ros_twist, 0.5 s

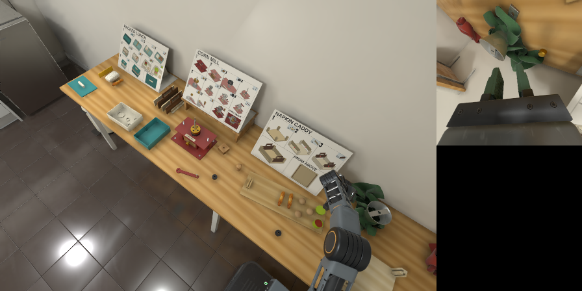R 111 -588 161, -66 -37 -65, 74 -17 -65, 27. Base. Camera 397 94 1121, 31 -43 -85, -76 -65 5

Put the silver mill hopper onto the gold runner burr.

twist: {linear: {x: -0.138, y: -0.144, z: -0.051}, angular: {x: -0.64, y: -0.33, z: -0.69}}
gripper: {position: 0.027}
cmd_vel: {linear: {x: 0.000, y: 0.000}, angular: {z: 0.000}}
